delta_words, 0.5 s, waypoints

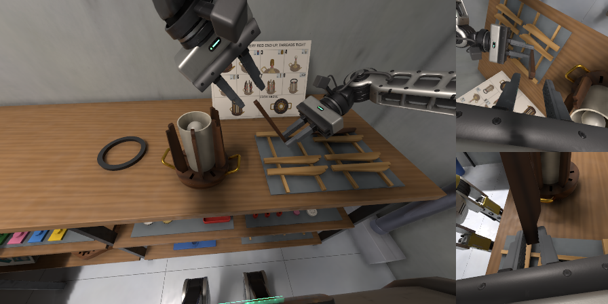R 167 298 317, -75 61 -26, -33 0 94, 20. L 37 137 273, 58 79 20, -75 61 -26, 36. Base. Head -5 48. Camera 426, 0 74 67, 100 0 0

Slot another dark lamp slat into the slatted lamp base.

R right 0 tipaway 0 close 20 L right 22 down 32 away 8 tipaway 0 B500500500
